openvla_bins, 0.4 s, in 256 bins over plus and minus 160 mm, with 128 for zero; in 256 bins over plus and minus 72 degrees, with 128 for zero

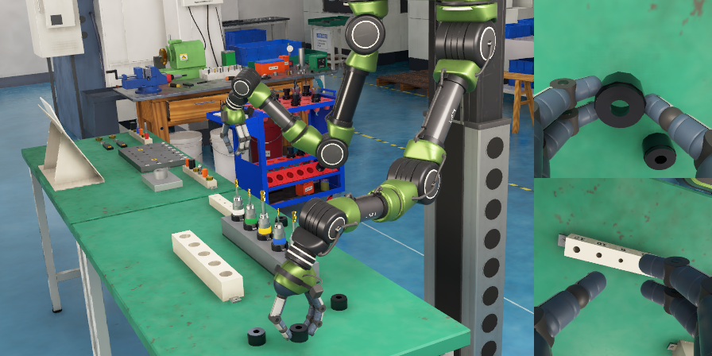R -103 -94 2309, 6 95 29, 72 16 -67, 26, tips 0 -22 145, 12 21 147, -12 21 146. L 63 312 1459, 6 95 29, -88 19 -43, 31, tips 0 24 145, 12 -25 146, -12 -24 147. Base. Camera 781, -6 -95 -29

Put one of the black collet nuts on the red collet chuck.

128 128 128 128 128 128 54 128 128 128 128 128 128 128 128 128 128 66 190 129 147 134 33 128 128 128 128 128 128 128 128 128 128 128 128
